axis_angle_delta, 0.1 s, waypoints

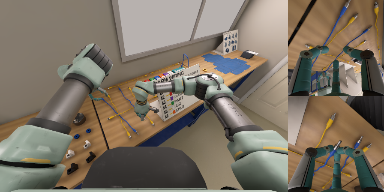R 452 13 72, 0 0 -100, -57 82 0, 7, tips 0 -16 145, 6 7 142, -5 7 142. L 584 295 137, 21 -36 -91, 94 32 9, 45, tips 0 31 147, 26 -15 146, -26 -15 147. Base. Head 0 46. Camera 108 1 624, 69 0 -72, 0 -100 0

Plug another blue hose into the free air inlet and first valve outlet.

right position: 2.1 1.2 5.3; rotation: 0.71 -0.47 0.52 9.9; gripper: 0.6; thumb: 0.0 2.0 -1.1; index: -1.6 -1.3 -1.4; middle: 1.7 -1.4 -1.5
left position: 0.0 0.0 0.0; gripper: 4.4; index: 0.0 0.0 0.0; middle: 0.0 0.0 0.0
base: 0.0 0.0 0.0
head: 0.3 0.1
